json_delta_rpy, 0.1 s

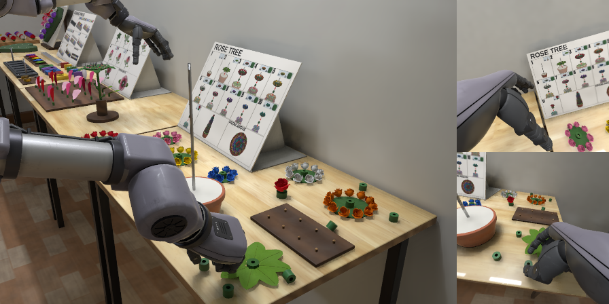R 412 -323 33, 3 45 -89, 98 -20 -7, 12, tips 15 28 124, 22 67 125, 5 44 73, -11 40 65, -27 38 59. L 649 381 232, 7 -37 -93, -99 -10 -4, 96, tips 15 12 123, 26 -105 124, 5 -106 125, -16 -106 122, -40 -102 103. Base. Camera 116 -821 468, 51 76 -39, 83 -56 0

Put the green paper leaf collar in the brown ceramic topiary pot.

{"right": {"position": {"x": 15.0, "y": -8.2, "z": 2.3}, "rotation": {"roll": -0.3, "pitch": 0.4, "yaw": 2.9}, "grip": 0.18, "thumb": {"thumb_x": -0.3, "thumb_y": 1.5, "thumb_z": 0.0}, "index": {"index_x": -0.5, "index_y": -1.0, "index_z": -0.2}}}
